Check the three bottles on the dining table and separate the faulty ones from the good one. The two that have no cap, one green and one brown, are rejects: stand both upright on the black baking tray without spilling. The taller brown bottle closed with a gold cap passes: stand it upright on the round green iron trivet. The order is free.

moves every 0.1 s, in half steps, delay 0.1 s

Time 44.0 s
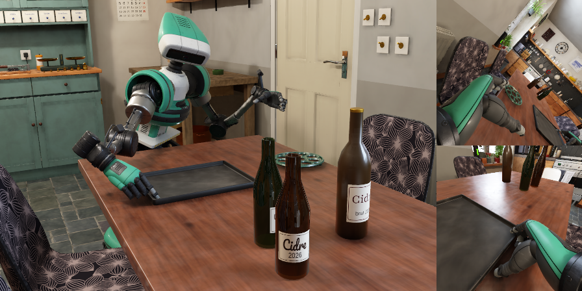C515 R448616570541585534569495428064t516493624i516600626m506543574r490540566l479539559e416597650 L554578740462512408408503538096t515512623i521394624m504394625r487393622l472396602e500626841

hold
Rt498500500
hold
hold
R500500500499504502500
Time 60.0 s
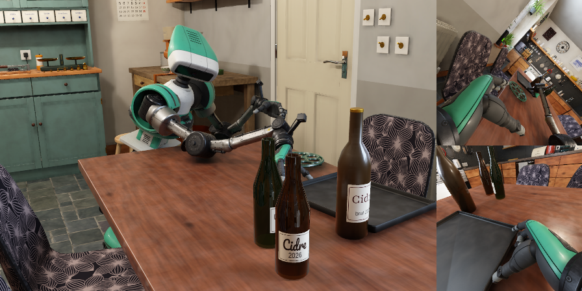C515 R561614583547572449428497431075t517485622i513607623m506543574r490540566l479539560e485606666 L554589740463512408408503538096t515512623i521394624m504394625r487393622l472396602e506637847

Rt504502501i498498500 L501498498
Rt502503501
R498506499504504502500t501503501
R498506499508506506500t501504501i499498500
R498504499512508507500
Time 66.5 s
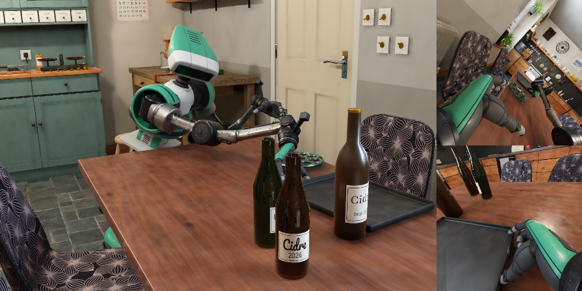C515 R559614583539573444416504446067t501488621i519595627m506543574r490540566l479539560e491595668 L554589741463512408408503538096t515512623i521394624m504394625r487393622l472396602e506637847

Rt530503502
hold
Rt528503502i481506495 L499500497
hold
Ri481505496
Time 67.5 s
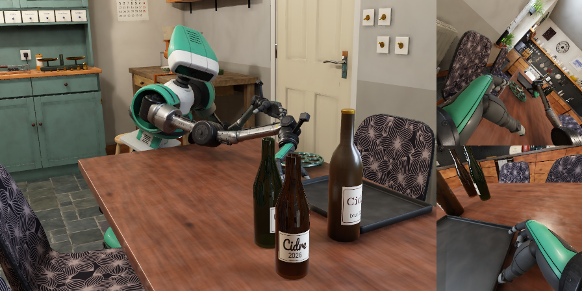C515 R558615584537573442414502448067t506488621i519596627m506543574r490540566l479539560e491596668 L554589740463512408408503538096t515512623i521394624m504394625r487393622l472396602e506637847

R484518511507522494500t523503501i481504495
R484516513t521503502i479504495
R486516513505520493500
R486518507505520493500t520503501i481504495
Rt521503501i481504495
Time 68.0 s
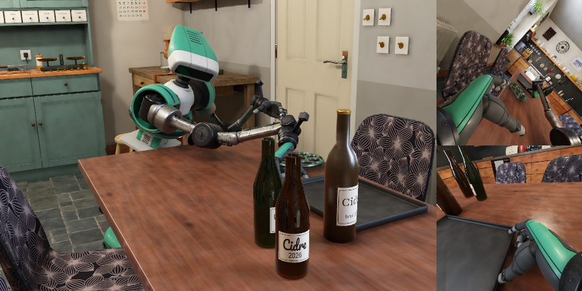C515 R557615586535572441412502452067t506488621i519597626m506543574r490540566l479539560e491598669 L554589741463512408408503538096t515512623i521394624m504394625r487393622l472396602e506637847

hold
R488518502t520503501
Rt519503502
Ri481503496
hold
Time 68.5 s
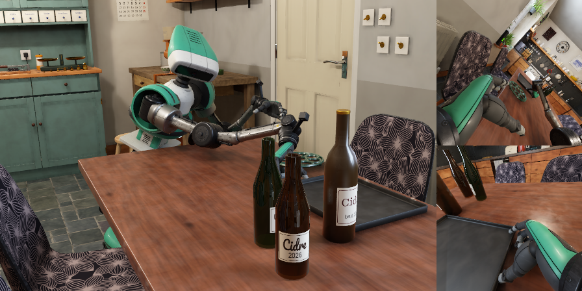C515 R558615586535573441412503452067t505488621i519597626m506543574r490540566l479539560e492598669 L554589741463512408408503538096t515512623i521394624m504394625r487393622l472396602e506637847

Rt518503502i481503496
Rt517503502
hold
Rt518503502
R488518503t519503502
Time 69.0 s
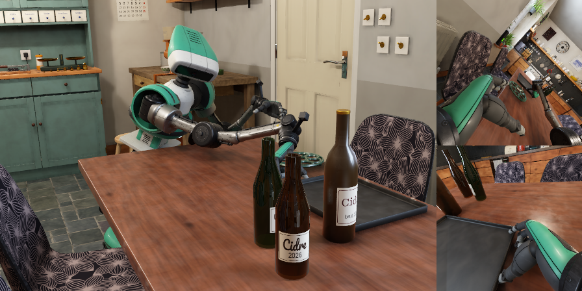C515 R558615586535573441412503452067t504488621i519597626m506543574r490540566l479539560e492597669 L554589741463512408408503538096t515512623i521394624m504394625r487393622l472396602e506637847

hold
hold
hold
Rt520503502
hold
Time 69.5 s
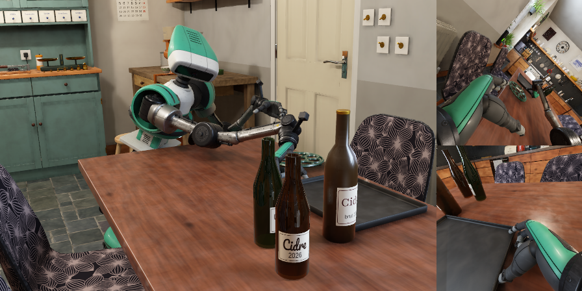C515 R557615587535573441412503452067t505488621i519597626m506543574r490540566l479539560e492598669 L554589741463512408408503538096t515512623i521394624m504394625r487393622l472396602e506637847

hold
hold
hold
Rt521503501
hold
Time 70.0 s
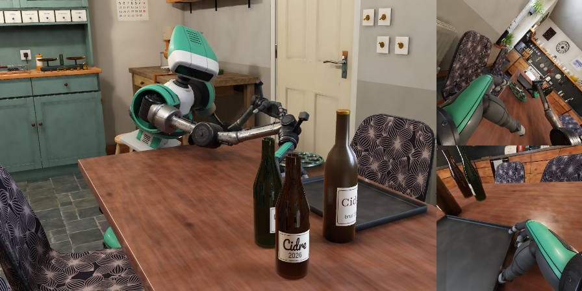C515 R557615587535573441412503452067t505488621i519597626m506543574r490540566l479539560e492598669 L554589741463512408408503538096t515512623i521394624m504394625r487393622l472396602e506637847

Rt520503502
Rt518503502
R490518502502520494500
R492518503499522493500t517504502
R494518504503516499500t518503502
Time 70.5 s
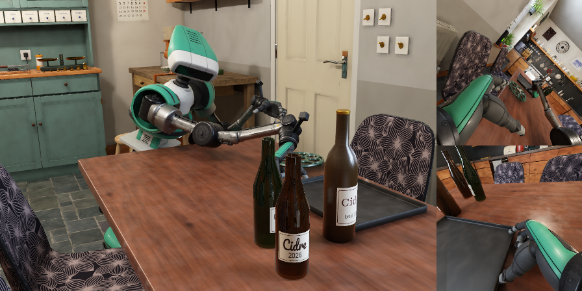C515 R558615587534572439411503454067t503488621i519597626m506543574r490540566l479539560e492597669 L554589741463512408408503538096t515512623i521394624m504394625r487393622l472396602e506637847

R497516503510506507500i481502496
R497514503517498512500t519503502
R499514502518494514500t519502501i484500496
R498512495513492510500t519501501i486499497
R494512484508494506500i489497498
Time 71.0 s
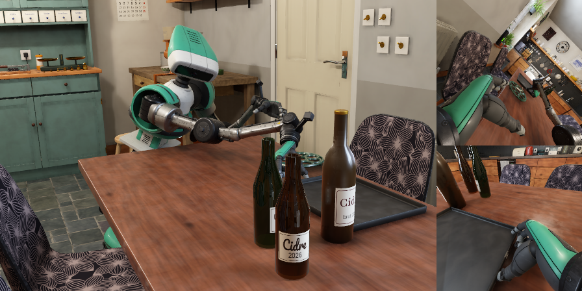C515 R559615587532579448417497444066t510491622i511600624m506543574r490540566l479539560e493593670 L554589740463512408408503538096t515512623i521394624m504394625r487393622l472396602e506637847

R489510471503496499500
R488508462500498496500i491496499
R487508460498498495500t509503501
R485506459496498494500t507504500i492497499
R486508461496496494500i493497499
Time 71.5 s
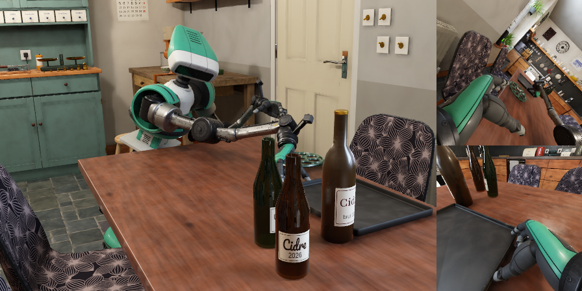C515 R558615580536579451422497437069t516487622i511598625m506543574r490540566l479539560e491593667 L554589741463512408408503538096t515512623i521394624m504394625r487393622l472396602e506637847

R490508463496496494500i494497499
R490508467496498494500t504504501
R491508475497500492500t501504501i495497500
R490508483496508489500t501504501i496497500
R485510489497516488500i497497500
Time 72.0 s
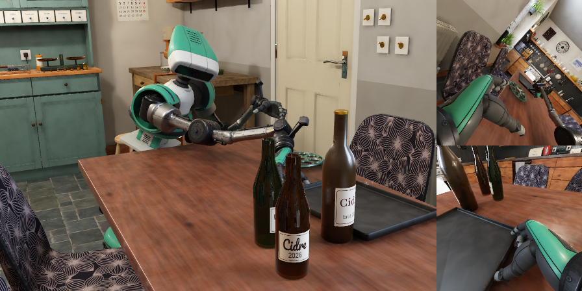C515 R557615572543575449425498434066t513489622i511596625m506543574r490540566l479539560e489594664 L554589740463512408408503538096t515512623i521394624m504394625r487393622l472396602e506637847

R482512497498520488500t505503501
R478514501500524489500t509504501i498500500
R481514509501524492500t510504501i497502499
R485514520501524494500t511504501i495503499
R492514525502526496500i493504498
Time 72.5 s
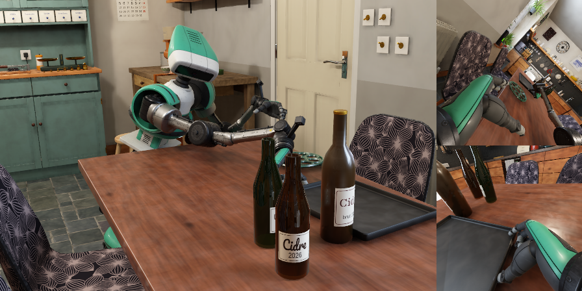C515 R556615573542570443418503443065t507488621i518591627m506543574r490540566l479539560e488595664 L554589740463512408408503538096t515512623i521394624m504394625r487393622l472396602e506637847

R493514525502526496500t511504501i492505498
R494514528502524496500i492505498
R494514530501524498500t512503502
R494514530503522499500i491505498
R496514529502522501500t513503502
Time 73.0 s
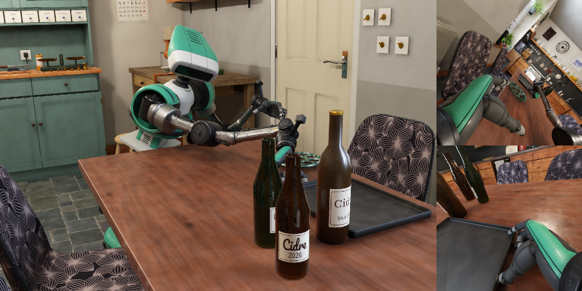C515 R556615579537569438412504452065t504489621i519593627m506543574r490540566l479539560e490596667 L554589740463512408408503538096t515512623i521394624m504394625r487393622l472396602e506637847

R496514524502520501500t514502502i489505498
R495514522503518499500i489505497
R491514516503516499500i488505497
Rt515502501i488505496
Ri487506496
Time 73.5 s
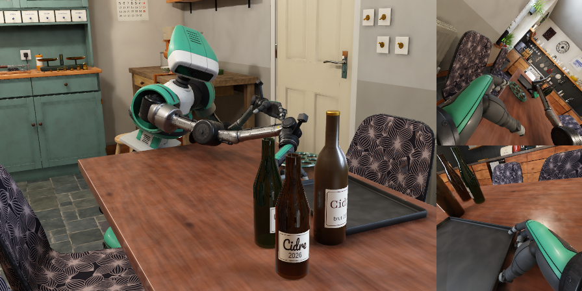C515 R557615584534569437410504456065t505490622i519595627m506543574r490540566l479539560e492595669 L554589740463512408408503538096t515512623i521394624m504394625r487393622l472396602e506637847

Rt514502501i487507496
Rt511502501i486507496
Rt512502502i486506497
Rt513501502i485505497
Rt514501502i485504496
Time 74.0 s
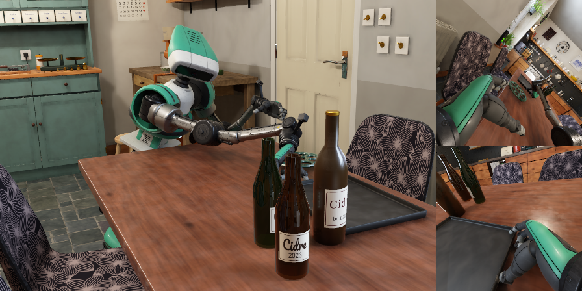C515 R557615584534569437410504456065t504490621i517597626m506543574r490540566l479539560e492595669 L554589741463512408408503538096t515512623i521394624m504394625r487393622l472396602e506637847

Rt516502502
Ri485505495
Ri485506495
Rt517503502i485508494
Ri484510493
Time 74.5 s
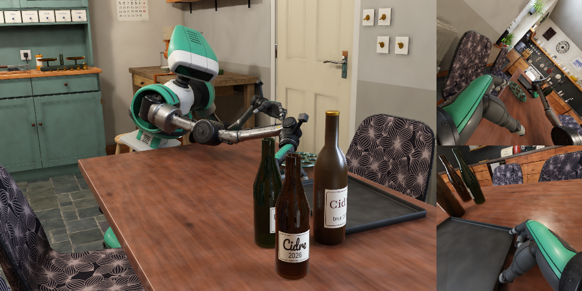C515 R557615583534569436410503456066t504489621i516597626m506543574r490540566l479539560e492595669 L554589740463512408408503538096t515512623i521394624m504394625r487393622l472396602e506637847

Rt518502502i484511493
Ri484511492
Ri483512491
Rt518500501i483513491
Rt519500501i483515490
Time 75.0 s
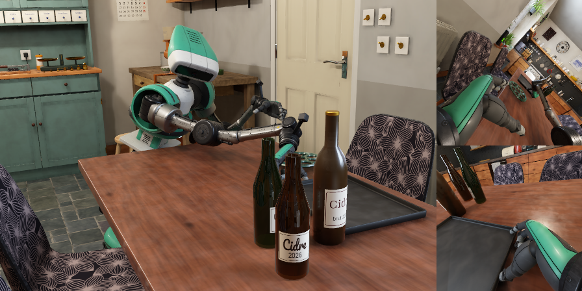C515 R557615584535569437411503455065t504492622i515599625m506543574r490540566l479539560e492596669 L554589741463512408408503538096t515512623i521394624m504394625r487393622l472396602e506637847

Ri484513491
Rt517500501i484512492
Ri484509494
Ri485507495
hold
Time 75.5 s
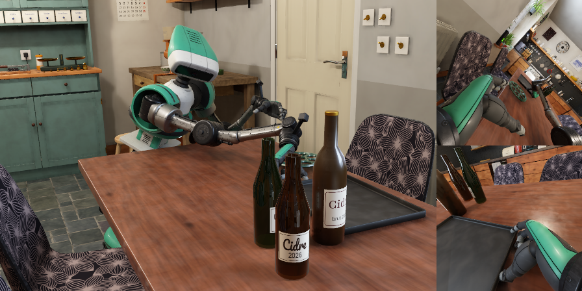C515 R557615584535569437411503455065t504492622i515601624m506543574r490540566l479539560e492596669 L554589741463512408408503538096t515512623i521394624m504394625r487393622l472396602e506637847

Ri485505495
Rt518500502i486505496
R487516501i486504496
R490516502503514499500t519501502i486504496
R494516504504508500500t520502502i486504496
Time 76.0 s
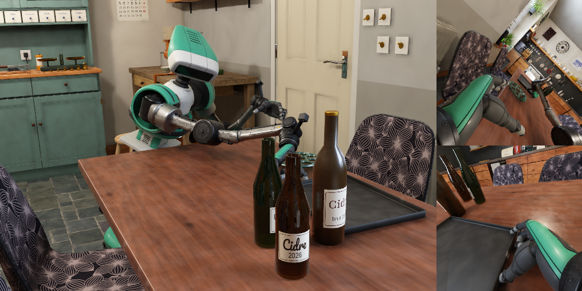C515 R557615584534570436410503456066t504490621i515598625m506543574r490540566l479539560e492595669 L554589740463512408408503538096t515512623i521394624m504394625r487393622l472396602e506637847

R498514506507504503500t521501501i487504496
R500514504508504506500i488502497
R502512505508502506500
R501510507507502503500t515501501i490500498
R499510506506502502500t514501501i492499499
